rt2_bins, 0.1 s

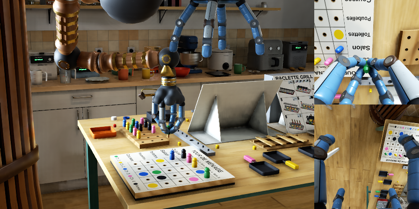R 580 92 477, 0 0 -100, 0 100 0, 195, tips 0 -110 179, 109 0 179, 0 109 179, -109 0 179. L 332 508 117, 0 0 -100, -99 11 0, 12, tips 0 15 177, 16 -1 177, 0 -16 178, -16 0 177. Camera 748 -871 551, -31 92 -23, 95 32 0

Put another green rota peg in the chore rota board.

0 128 128 128 128 128 128 0 128 128 128 128 128 128 128 128 128 128 128 128 137 111 128 128 128 128 255 128 128 128 128 128 128 128 128 128 128 128 128
